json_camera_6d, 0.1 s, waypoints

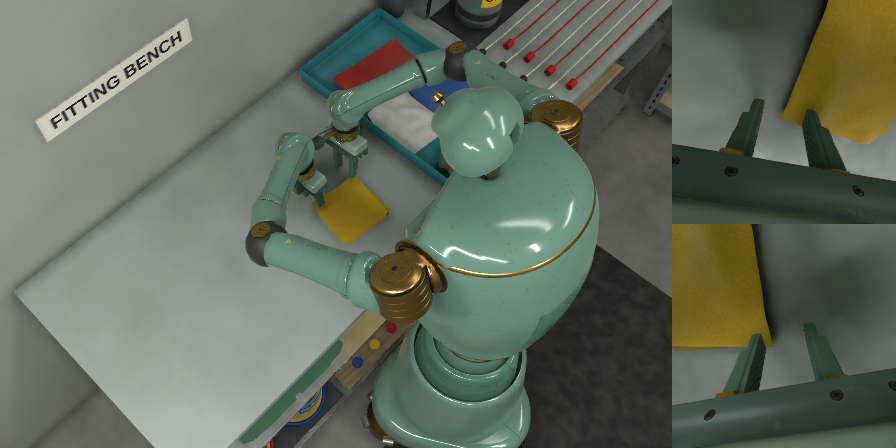R 25 -146 1849, 1 64 76, -71 -53 46, 40. L -57 -69 1808, 18 49 85, 72 53 -46, 40. Base. Camera 2330, 1 -49 -87
{"right": {"position": [0.025, -0.146, 1.849], "rotation": [-0.701, 0.549, -0.454, -0.713, -0.531, 0.458], "gripper": 0.040}, "left": {"position": [-0.057, -0.069, 1.808], "rotation": [0.673, -0.693, 0.258, 0.717, 0.525, -0.459], "gripper": 0.040}, "base": [0.000, 0.000, 0.000]}

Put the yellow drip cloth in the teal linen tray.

{"right": {"position": [0.023, -0.149, 1.851], "rotation": [-0.703, 0.545, -0.457, -0.711, -0.542, 0.448], "gripper": 0.042}, "left": {"position": [-0.060, -0.071, 1.808], "rotation": [0.677, -0.689, 0.259, 0.717, 0.537, -0.445], "gripper": 0.042}, "base": [0.000, 0.001, -0.001]}
